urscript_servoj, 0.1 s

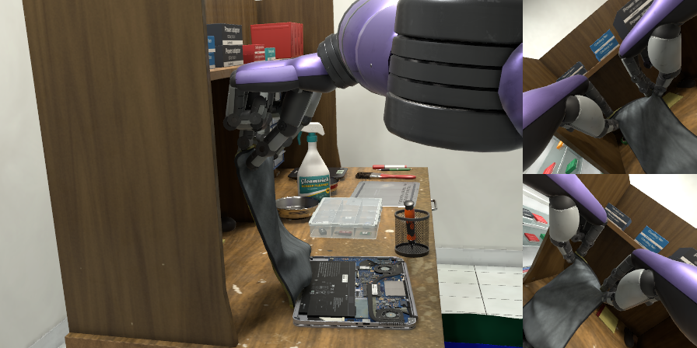R joints 121 63 -108 106 69 -37 38, 906 -392 299, 36 14 -92, 87 31 39, 0, tips 26 69 218, 42 91 221, 11 91 219, -18 75 98, -39 74 89. L joints 105 -3 -87 80 35 -78 78, 905 -229 313, 44 -6 -90, -88 16 -44, 0, tips 26 -65 218, 29 -90 220, 11 -79 109, -18 -75 98, -39 -73 89. Torso joints 328. Camera 598 770 502, 27 -94 -22, -96 -26 -6
servoj([2.1141, 1.1020, -1.8768, 1.8554, 1.2106, -0.6445, 0.6585]) # right
rq_move(255) # right
set_thumb([0.026, 0.069, 0.218]) # right
set_index([0.042, 0.091, 0.221]) # right
set_middle([0.011, 0.091, 0.219]) # right
set_ring([-0.018, 0.075, 0.098]) # right
set_little([-0.039, 0.074, 0.089]) # right
servoj([1.8351, -0.0541, -1.5181, 1.4023, 0.6145, -1.3652, 1.3681]) # left
rq_move(255) # left
set_thumb([0.026, -0.065, 0.218]) # left
set_index([0.029, -0.090, 0.220]) # left
set_middle([0.011, -0.079, 0.109]) # left
set_ring([-0.018, -0.075, 0.098]) # left
set_little([-0.039, -0.073, 0.089]) # left
set_torso([0.328])

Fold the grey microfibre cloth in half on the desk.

servoj([2.0176, 1.0447, -1.8887, 1.7537, 1.0750, -0.5089, 0.7329]) # right
set_thumb([0.029, 0.096, 0.208]) # right
set_index([0.038, 0.075, 0.214]) # right
set_middle([0.010, 0.080, 0.214]) # right
set_ring([-0.018, 0.076, 0.097]) # right
set_little([-0.038, 0.074, 0.089]) # right
servoj([1.7809, -0.0553, -1.5579, 1.3023, 0.5475, -1.2318, 1.3777]) # left
set_thumb([0.029, -0.093, 0.208]) # left
set_index([0.034, -0.063, 0.209]) # left
set_ring([-0.017, -0.075, 0.098]) # left
set_little([-0.038, -0.072, 0.089]) # left
set_torso([0.326])
